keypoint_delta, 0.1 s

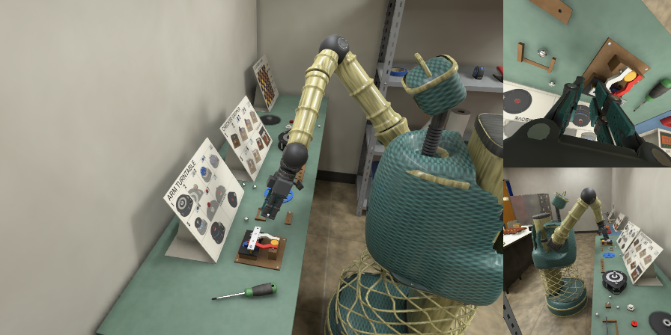R 47 773 923, -38 91 -16, 2 -16 -99, 22. Base. Camera 885, -1 53 84, 100 2 0

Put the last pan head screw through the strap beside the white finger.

R513496540540511521533517520 B500500500
